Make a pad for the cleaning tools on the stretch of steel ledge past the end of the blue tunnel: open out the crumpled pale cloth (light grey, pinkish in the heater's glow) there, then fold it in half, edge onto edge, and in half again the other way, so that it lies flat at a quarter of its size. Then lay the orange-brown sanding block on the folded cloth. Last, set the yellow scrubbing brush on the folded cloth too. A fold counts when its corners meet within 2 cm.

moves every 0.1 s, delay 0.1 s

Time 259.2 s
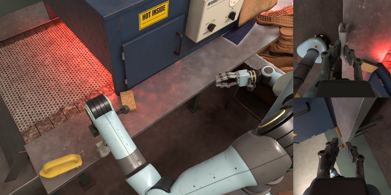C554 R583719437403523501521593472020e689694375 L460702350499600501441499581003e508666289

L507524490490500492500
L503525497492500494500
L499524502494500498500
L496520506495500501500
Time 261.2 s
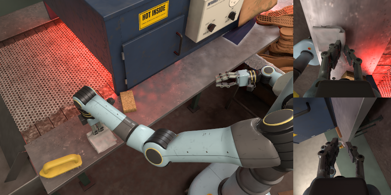C554 R583719437403523501521593472020e689694375 L443720372500600500442500581003e508665326

hold
hold
L503495499500502501500
L507489497501505501500
L513480495502509502500
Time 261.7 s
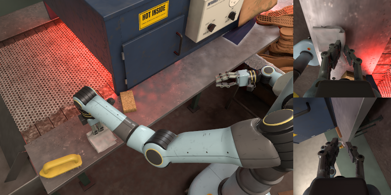C554 R583719437403523501521593472020e689694375 L444719372499600500443500582003e508666325

L518474493502513503500
L522472491501516504500
L526473490501517505500
L529477489501518505500
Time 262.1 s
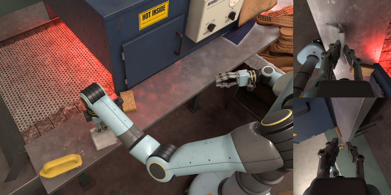C554 R583719437403523501521593472020e689694375 L451709369494600503458495591003e511671314

L529482489501518504500
L528489489500518503500
L525495490500517502500
L519499492500512501500
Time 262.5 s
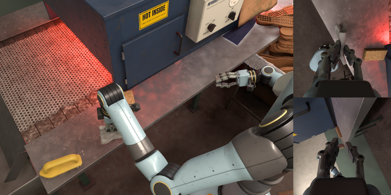C554 R583719437403523501521593472020e689694375 L463701364487599507484491598003e513674300

L512500494499510501500
L505500497498515501500
L501500499497524501500
L500500500495534502500
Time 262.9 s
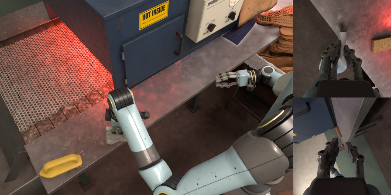C554 R583719437403523501521593472020e689694375 L469701362486599508505492600003e515674293

L500500500494541503500
L500499500493546503500
L500499500493550503500
L500500500493551504500
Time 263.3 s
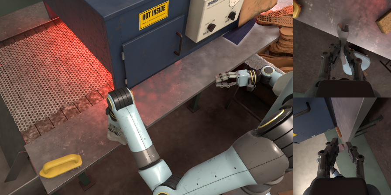C554 R583719437403523501521593472020e689694375 L469701362487599508560501580003e515674294

L500500500493551504500
L501500500493551504500
L501499500493551504500
L500499500493549504500
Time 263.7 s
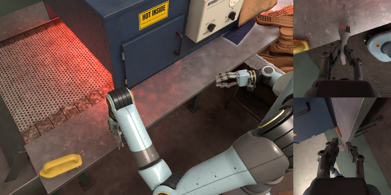C554 R583719437403523501521593472020e689694375 L469701362487599508598512516003e515674294

L500499500494545504500
L500500500495537503500
L501500499496529502500
L504501497497519501500
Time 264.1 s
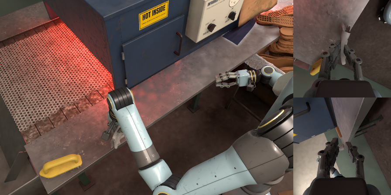C554 R583719437403523501521593472020e689694375 L469701362486599508586516451003e515674294

L508503495499511501500
L514506491499510502500
L517510488498512501500
L515517489497512498500
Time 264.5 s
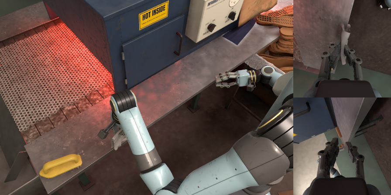C554 R583719437403523501521593472020e689694375 L472702360486599509572516432003e516674289

L510522492496509496500
L505528496494506493500
L502530499493503491500
L499528502493502492500
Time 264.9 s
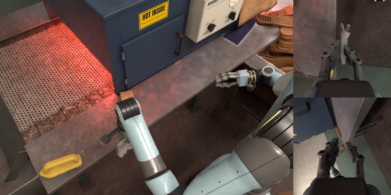C554 R583718437403523501521593472020e689694375 L477712356492600504562508422003e520677288

L497524504494502493500
L493516508495501494500
L490508513495500495500
L487503517495500497500
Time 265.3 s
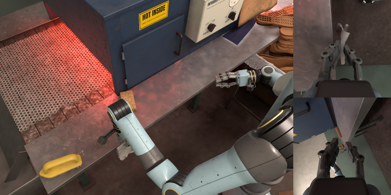C554 R583719437403523501522593472020e689694375 L475722358504600495560493420003e522681300

L487501518496500498500
L487500518497500499500
L486500517498500499500
L486499517499500500500
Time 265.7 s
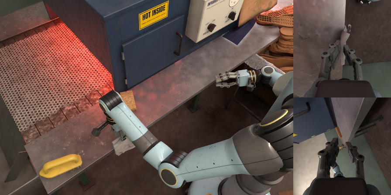C554 R583719437403523501521593472020e689694375 L470724365509599488559485421003e520679316

L486499517
L487499517
L487500517
L487500516502500502500
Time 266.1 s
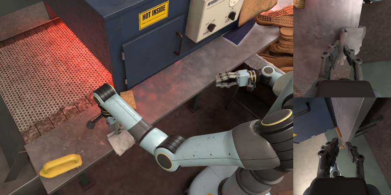C554 R583719437403523501521593472020e689694375 L464724373510599487559484421003e517674326

L486500515503499503500
L487499514503499503500
L489499514503499503500
L492500510
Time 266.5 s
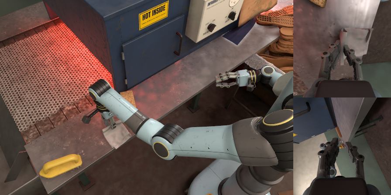C554 R583719437403523501521593472020e689694375 L458724380507599490560488421003e514669333

L495500506502500502500
L497499503
hold
hold
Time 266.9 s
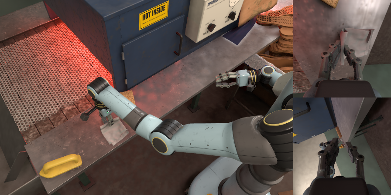C554 R583719437403523501521593472020e689694375 L455724383505600493561491421003e514667336

hold
L499500500500497500500
L498500500500494500500
L496499500501489501500
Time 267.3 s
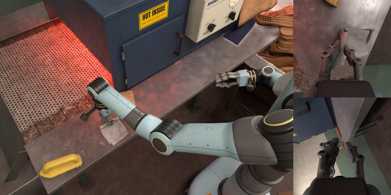C554 R583719437403523501521593472020e689694375 L455724383505600493563492423003e513667336

L494500500501485501500
L493500500501483501500
L492499501501482501500
L492499500500481502500
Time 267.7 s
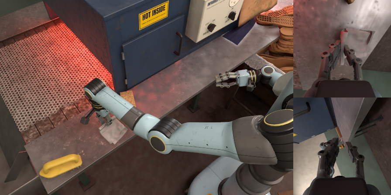C554 R583719437403523501521593472020e689694375 L452724383505600496579493439003e512665336

L493500500500481502500
L493500500501482501500
L492499500501482501500
L492499500501482502500
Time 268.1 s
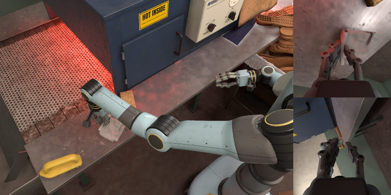C554 R583719437403523501521593472020e689694375 L449724383505600498593495463003e510663337

L493500500501482502500
L493500499501482502500
L494499498501482501500
L494499497502482501500
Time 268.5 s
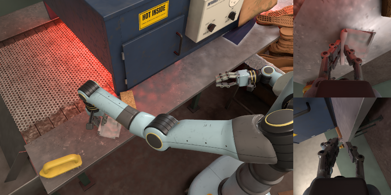C554 R583719437403523501521593472020e689694375 L446724383503600500599497490003e509661337

L494499497502482502500
L494500496501482502500
L494500496501482501500
L494500497501482501500
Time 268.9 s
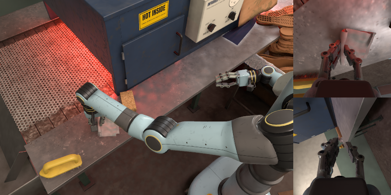C554 R583719437403523501521593472020e689694375 L443724382500600503598499517003e508661335

L494499497502482501500
L495499497502482501500
L495500496501482501500
L494500496501482501500
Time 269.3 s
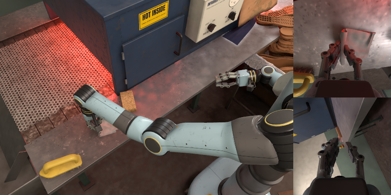C554 R583719437403523501521593472020e689694375 L440724381498600505590499544003e507661333

L494500496502482501500
L496499495502482500500
L498499494502482498500
L499499494502482497500
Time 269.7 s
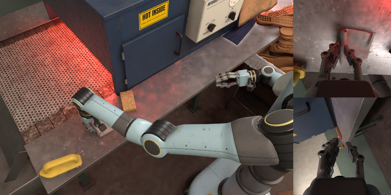C554 R583719437403523501521593472020e689694375 L438724379497600506575498566003e507661331

L500500494503482497500
L500500494503482497500
L500499494503482497500
L500500494503483496500
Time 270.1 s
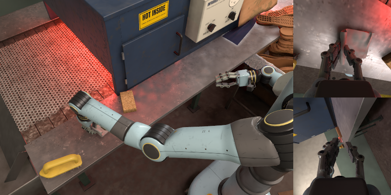C554 R583719437403523501521593472020e689694375 L438724376499599510554492584003e506661328

L500500493503483496500
L499499493503482497500
L500499494503482497500
L501500494504483497500
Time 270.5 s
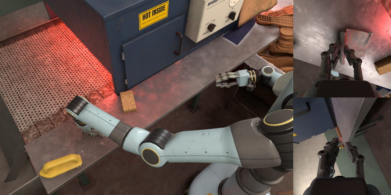C554 R583719437403523501521593472020e689694375 L438724373501599514529486595003e505662324

L501500494505483498500
L503500494506483500500
L506500495508484501500
L507500494509484502500
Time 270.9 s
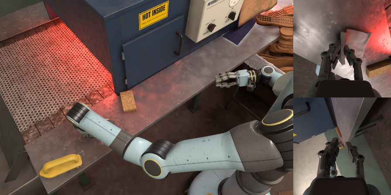C554 R583719437403523501521593472020e689694375 L439724371499597522503478597003e506666317

L507500494509484502500
L508500495509484501500
L508500495509485501500
L507500495509485502500
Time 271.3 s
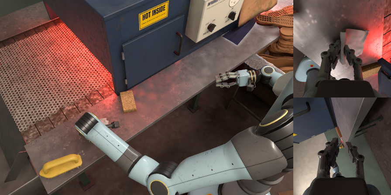C554 R583719437403523501521593472020e689694375 L442725369490594534481465592003e511671302

L507499494509484502500
L508500494510485503500
L507500494511486503500
L507501494512489505500
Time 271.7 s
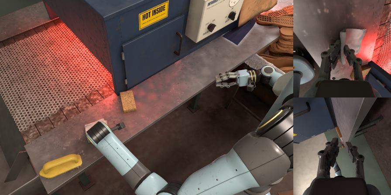C554 R583719437403523501521593472020e689694375 L445725366477588542462452579003e515673288

L507501495513492507500
L508502494514494509500
L508502494514495510500
L507501494514495509500
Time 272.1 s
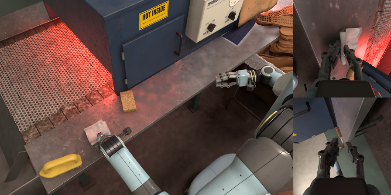C554 R583719437403523501521593472020e689694375 L448725363463575555459434563003e521672274

L507501496513495508500
L506501497510497507500
L504501498506498504500
L501500499503499502500
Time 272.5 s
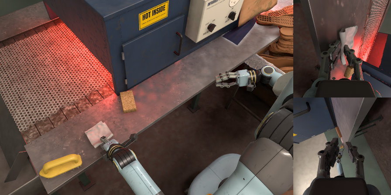C554 R583719437403523501521593472020e689694375 L451726362452560564464420548003e527672265

hold
hold
L500500500500500500503
L500499500499500500506
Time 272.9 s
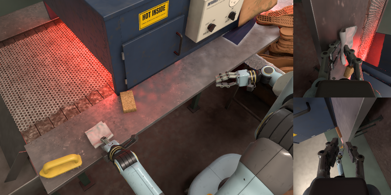C554 R583719437403523501521593472020e689694375 L451726361451559564464419546003e528672265

L501498499
L501497499500500500506
L503496496
L505493494500500500503
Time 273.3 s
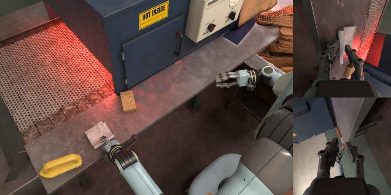C554 R583719437403523501521593472020e689694375 L451725361451559564464419547015e528671264

L507490492499501499500
L507489491498503499500
L505488493495507497500
L503488496493511496503
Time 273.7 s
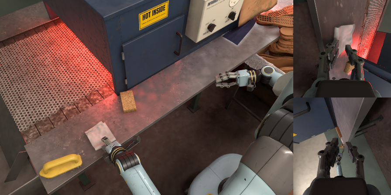C554 R583719437403523501521593472020e689694375 L454721357453561564465421550018e525665258

L501489498491513495500
L501489499490514494500
L501489500489515494500
L500490500489515495500
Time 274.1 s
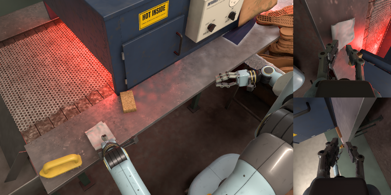C554 R583719437403523501521593472020e689694375 L455716356471573562471431567021e517655257

L499493501490515497500
L499496502490515498500
L499498503490515499500
L499499503490515499500
